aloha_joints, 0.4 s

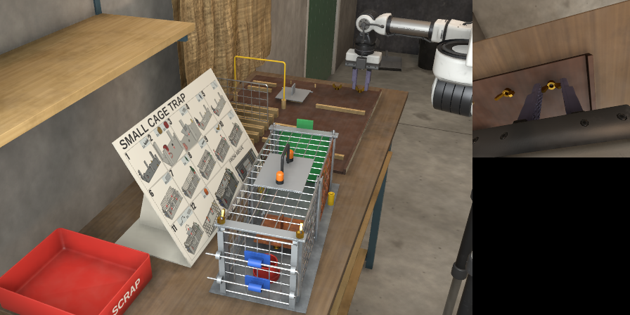R joints 103 93 -89 97 -87 90 -96, 545 -432 34, 0 0 -100, -100 0 0, 31. Torso joints 575. Base. Camera 258 1240 732, 36 -78 -51, -91 -40 -2
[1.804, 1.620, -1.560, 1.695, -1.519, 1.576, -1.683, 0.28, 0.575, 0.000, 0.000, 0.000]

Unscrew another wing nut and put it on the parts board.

[1.805, 1.614, -1.568, 1.695, -1.527, 1.569, -1.684, 0.00, 0.575, 0.000, 0.000, 0.000]
